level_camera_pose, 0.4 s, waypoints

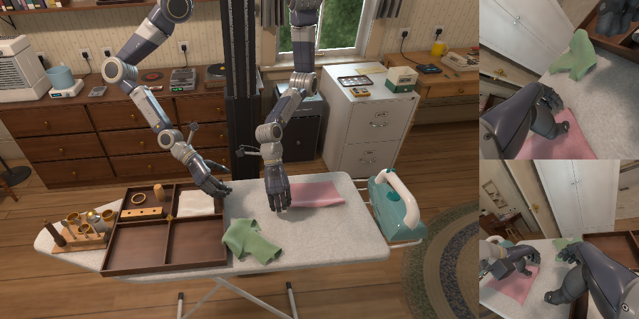R -74 661 693, 82 58 7, 8 0 -100, 78, tips 15 0 124, 21 93 126, 4 93 126, -12 94 122, -28 95 107. L 84 740 658, 14 99 1, -1 -1 100, 36, tips 15 -21 124, 21 -72 125, 4 -72 125, -13 -73 122, -27 -74 110. Base. Camera 1649, -3 64 77, 100 5 0
R482665423582558507508500400078t500500500i500500500m500500500r500500500l500500500 L521685414514599501499499600036t500500500i500500500m500500500r500500500l500500500 B500500500

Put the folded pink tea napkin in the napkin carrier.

Rm500499500 L521688414514599501499499600036
